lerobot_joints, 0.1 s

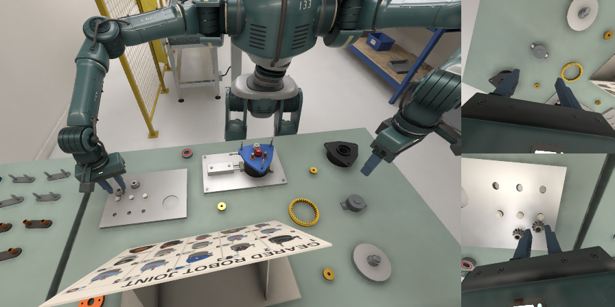R joints 92 60 -118 67 -78 65 -23, 496 -491 48, 0 0 -100, 45 -89 0, 27. L joints 110 44 -116 95 -76 78 -103, 490 234 186, -1 1 -100, 50 -86 -1, 73. Torso joints 456. Base. Camera 825 -118 605, -65 -3 -76, -4 100 -1
{"right_j1.pos": 91.6, "right_j2.pos": 60.3, "right_j3.pos": -118.3, "right_j4.pos": 66.9, "right_j5.pos": -77.9, "right_j6.pos": 65.5, "right_j7.pos": -22.7, "right_grip.pos": 24, "left_j1.pos": 110.4, "left_j2.pos": 43.9, "left_j3.pos": -116.2, "left_j4.pos": 95.0, "left_j5.pos": -76.1, "left_j6.pos": 78.0, "left_j7.pos": -103.5, "left_grip.pos": 66, "t1.pos": 455.8, "forward.pos": 0.0, "left.pos": 0.0, "turn_left.pos": 0.0}

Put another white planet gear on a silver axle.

{"right_j1.pos": 90.0, "right_j2.pos": 59.6, "right_j3.pos": -118.2, "right_j4.pos": 65.8, "right_j5.pos": -77.5, "right_j6.pos": 64.2, "right_j7.pos": -22.4, "right_grip.pos": 24, "left_j1.pos": 110.5, "left_j2.pos": 43.9, "left_j3.pos": -116.2, "left_j4.pos": 95.0, "left_j5.pos": -76.1, "left_j6.pos": 78.0, "left_j7.pos": -103.5, "left_grip.pos": 66, "t1.pos": 455.8, "forward.pos": -0.1, "left.pos": -0.1, "turn_left.pos": 0.0}
